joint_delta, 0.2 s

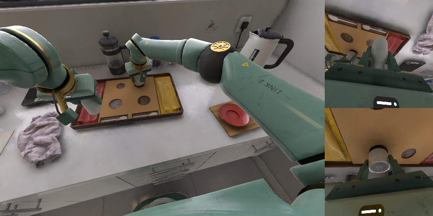R joints 100 -2 -104 43 -111 71 -168, 693 2 49, 36 11 -93, -30 96 0, 52. L joints 130 43 -112 129 109 -87 110, 463 160 159, 38 0 -92, 1 100 0, 43. Torso joints 271. Base. Head -12 52. Camera 168 -16 449, 60 -13 -79, -21 -98 0

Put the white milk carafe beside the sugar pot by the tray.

R492499498498498492505490 L500500500500500500501490 B500500500
